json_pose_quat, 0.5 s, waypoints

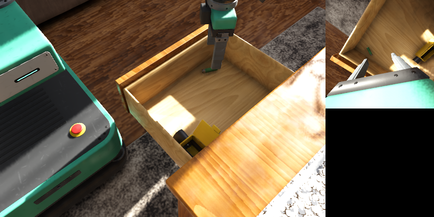R 310 525 136, 0 -1 -100, 78 -62 0, 81. Camera 619 132 604, -46 31 -83, 63 77 -6
{"arm": {"position": [0.310, 0.525, 0.136], "rotation": [0.003, 0.900, 0.436, -0.004], "gripper": 0.081}}

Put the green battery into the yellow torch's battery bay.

{"arm": {"position": [0.300, 0.549, 0.047], "rotation": [-0.001, 0.851, 0.526, -0.001]}}
